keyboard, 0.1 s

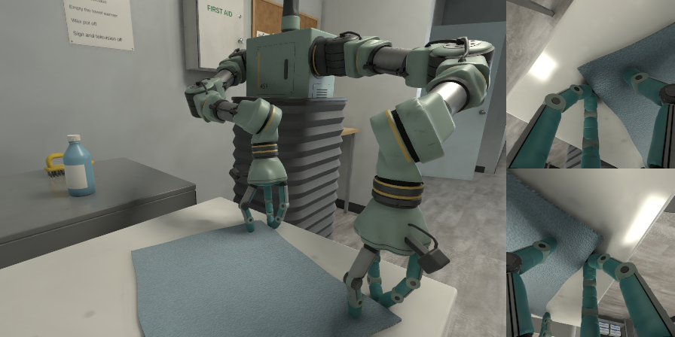R 44 286 590, 10 98 -19, 86 1 51, 29, tips 0 -54 146, 4 2 147, -8 3 149. L 191 285 347, -1 100 0, -86 -1 -51, 29, tips 0 54 146, 6 -4 148, -6 -3 148. Camera 302, 0 26 97, 100 -1 0

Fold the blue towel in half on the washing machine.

R> a2 x17 thumb 0 1 0 L> a1 s1 x17
